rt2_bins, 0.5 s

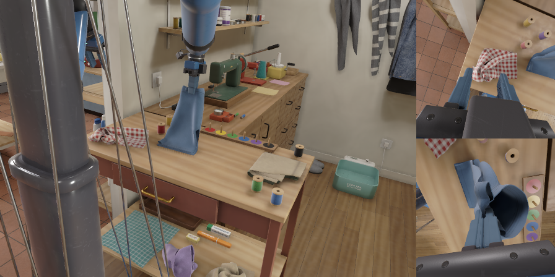R 608 90 1052, -9 0 -100, 100 0 -9, 4. L 420 409 1140, 42 7 -91, 17 -99 0, 44. Base. Camera -492 -530 1419, 82 40 -42, 46 -88 7

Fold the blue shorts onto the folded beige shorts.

0 125 110 155 126 104 145 255 128 128 128 128 128 128 135 128 128 128
